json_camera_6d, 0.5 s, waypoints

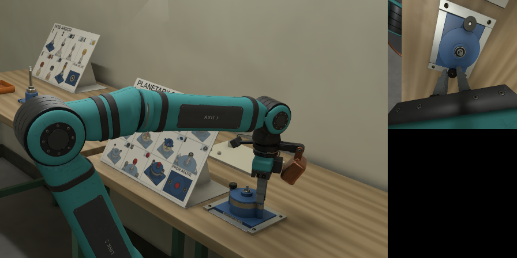R 177 176 1393, -5 94 33, 29 -31 91, 20. Base. Camera 696, 5 -94 -33
{"arm": {"position": [0.177, 0.176, 1.393], "rotation": [-0.956, -0.144, 0.254, 0.287, -0.307, 0.907], "gripper": 0.020}, "base": [0.000, 0.000, 0.000]}

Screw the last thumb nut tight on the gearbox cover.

{"arm": {"position": [0.178, 0.177, 1.394], "rotation": [0.005, -0.329, 0.944, 0.999, 0.051, 0.012], "gripper": 0.014}, "base": [0.000, 0.000, 0.000]}
